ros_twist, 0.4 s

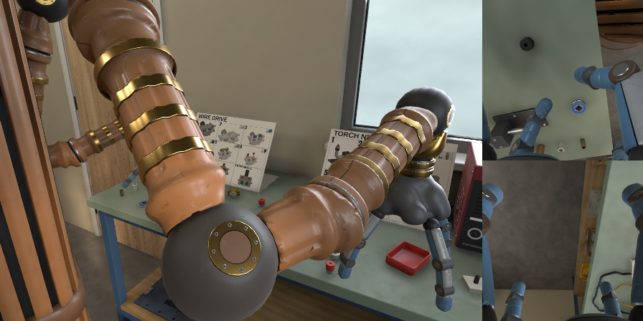R 457 -560 207, 0 0 -100, 93 -38 0, 195, tips 0 -110 179, 109 0 179, 0 109 179, -109 0 179. L 350 229 98, 1 -1 -100, -62 -78 0, 53, tips 0 36 179, 146 0 158, 0 -36 179, -146 0 158. Base. Camera -91 -793 606, 57 74 -35, 79 -61 -1

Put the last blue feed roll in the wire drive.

right_twist: {linear: {x: 0.000, y: 0.000, z: 0.000}, angular: {x: 0.00, y: 0.00, z: 0.00}}
right_gripper: {position: 0.195}
right_thumb: {thumb_x: 0.000, thumb_y: 0.000, thumb_z: 0.000}
right_index: {index_x: 0.000, index_y: 0.000, index_z: 0.000}
right_middle: {middle_x: 0.000, middle_y: 0.000, middle_z: 0.000}
right_ring: {ring_x: 0.000, ring_y: 0.000, ring_z: 0.000}
left_twist: {linear: {x: -0.109, y: 0.214, z: -0.085}, angular: {x: 0.01, y: 0.03, z: 0.34}}
left_gripper: {position: 0.052}
left_thumb: {thumb_x: 0.000, thumb_y: 0.000, thumb_z: 0.000}
left_index: {index_x: 0.000, index_y: 0.000, index_z: 0.000}
left_middle: {middle_x: 0.000, middle_y: 0.000, middle_z: 0.000}
left_ring: {ring_x: 0.000, ring_y: 0.000, ring_z: 0.000}
cmd_vel: {linear: {x: 0.000, y: 0.000}, angular: {z: 0.000}}
